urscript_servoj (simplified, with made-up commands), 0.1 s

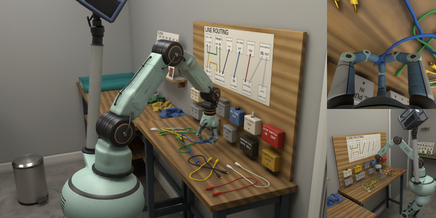R joints -19 31 98 -3 44 -80, 475 167 41, -1 0 -100, -20 98 0, 11, tips 0 -15 131, 11 8 131, -10 7 131. Torso joints 280. Base. Camera -278 -1259 714, 33 90 -29, 94 -35 -2
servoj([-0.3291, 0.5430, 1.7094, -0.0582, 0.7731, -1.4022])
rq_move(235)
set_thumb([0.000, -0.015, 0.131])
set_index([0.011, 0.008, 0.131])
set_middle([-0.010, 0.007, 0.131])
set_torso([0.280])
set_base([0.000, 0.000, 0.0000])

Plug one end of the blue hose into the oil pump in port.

servoj([-0.3411, 0.6419, 1.5762, -0.0641, 0.7993, -1.3786])
rq_move(255)
set_thumb([0.000, -0.007, 0.127])
set_index([0.006, -0.001, 0.126])
set_middle([-0.009, 0.003, 0.129])
